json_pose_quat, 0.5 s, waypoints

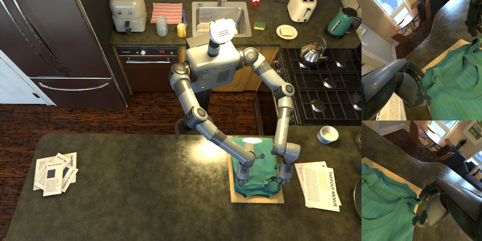R 657 -7 143, -13 7 -99, 87 -47 -15, 52, tips 17 12 124, 27 81 125, 6 81 125, -13 40 67. L 719 195 145, -13 5 -99, -93 33 14, 52, tips 17 -13 124, 27 -81 125, 6 -81 125, -16 -81 121. Base. Camera 841 -433 1459, -44 13 -89, 31 95 -1
{"right": {"position": [0.657, -0.007, 0.143], "rotation": [0.066, -0.855, -0.513, 0.039], "gripper": 0.052, "thumb": [0.017, 0.012, 0.124], "index": [0.027, 0.081, 0.125], "middle": [0.006, 0.081, 0.125], "ring": [-0.013, 0.040, 0.067]}, "left": {"position": [0.719, 0.195, 0.145], "rotation": [0.040, 0.577, -0.814, -0.056], "gripper": 0.052, "thumb": [0.017, -0.013, 0.124], "index": [0.027, -0.081, 0.125], "middle": [0.006, -0.081, 0.125], "ring": [-0.016, -0.081, 0.121]}, "base": [0.000, 0.000, 0.000]}

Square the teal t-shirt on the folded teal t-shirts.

{"right": {"position": [0.618, 0.013, 0.154], "rotation": [0.026, -0.844, -0.535, 0.015], "index": [0.027, 0.082, 0.125], "middle": [0.006, 0.082, 0.125]}, "left": {"position": [0.686, 0.207, 0.159], "rotation": [0.013, 0.569, -0.822, -0.015], "middle": [0.006, -0.082, 0.124], "ring": [-0.016, -0.082, 0.121]}}
